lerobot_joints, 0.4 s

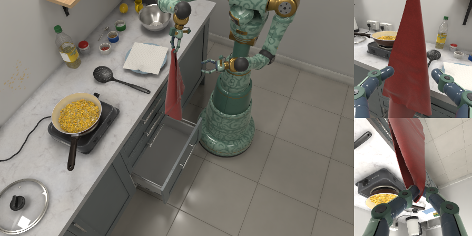R joints 87 47 -62 103 70 -103 -16, 449 -195 1291, 40 -8 -91, 43 90 11, 0, tips 0 1 96, 0 8 99. L joints 13 0 -18 111 61 -57 45, 394 -75 1185, 42 -90 -9, -91 -42 1, 36, tips 0 23 96, 0 -23 97. Torso joints 580. Camera 1258 266 2193, -47 -27 -84, -45 89 -3
{"right_j1.pos": 86.9, "right_j2.pos": 47.3, "right_j3.pos": -62.4, "right_j4.pos": 102.6, "right_j5.pos": 70.4, "right_j6.pos": -103.4, "right_j7.pos": -15.6, "right_grip.pos": 0, "right_thumb_x.pos": 0.0, "right_thumb_y.pos": 1.1, "right_thumb_z.pos": 96.5, "right_index_x.pos": 0.0, "right_index_y.pos": 7.6, "right_index_z.pos": 99.4, "left_j1.pos": 13.3, "left_j2.pos": -0.4, "left_j3.pos": -18.2, "left_j4.pos": 111.1, "left_j5.pos": 61.3, "left_j6.pos": -56.9, "left_j7.pos": 45.3, "left_grip.pos": 43, "left_thumb_x.pos": 0.0, "left_thumb_y.pos": 23.3, "left_thumb_z.pos": 96.5, "left_index_x.pos": 0.0, "left_index_y.pos": -23.4, "left_index_z.pos": 96.8, "t1.pos": 579.8}

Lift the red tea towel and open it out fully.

{"right_j1.pos": 85.5, "right_j2.pos": 50.0, "right_j3.pos": -60.7, "right_j4.pos": 103.3, "right_j5.pos": 73.6, "right_j6.pos": -98.9, "right_j7.pos": -29.7, "right_grip.pos": 0, "right_thumb_x.pos": 0.0, "right_thumb_y.pos": 18.5, "right_thumb_z.pos": 84.5, "right_index_x.pos": 0.0, "right_index_y.pos": -22.7, "right_index_z.pos": 78.6, "left_j1.pos": 13.3, "left_j2.pos": -0.4, "left_j3.pos": -18.2, "left_j4.pos": 111.1, "left_j5.pos": 61.3, "left_j6.pos": -56.9, "left_j7.pos": 45.3, "left_grip.pos": 43, "left_thumb_x.pos": 0.0, "left_thumb_y.pos": 23.4, "left_thumb_z.pos": 96.4, "left_index_x.pos": 0.0, "left_index_y.pos": -23.6, "left_index_z.pos": 96.5, "t1.pos": 579.8}
